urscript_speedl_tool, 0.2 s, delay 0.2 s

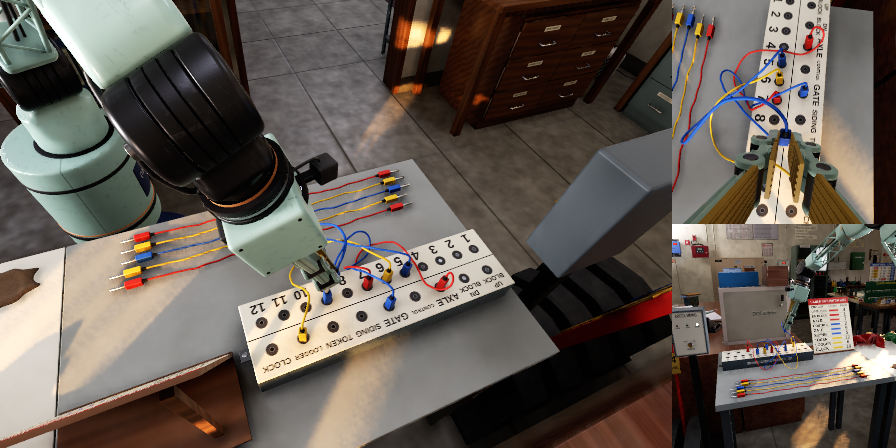R 4 486 285, 32 94 15, 36 2 -93, 13. Base. Camera 700, 4 79 62, 100 -5 0

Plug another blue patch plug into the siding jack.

speedl(in_tool([0.073, 0.044, 0.040, -0.05, 0.11, 0.00]), a=5)
rq_move(255)
set_base([0.000, 0.000, 0.00])
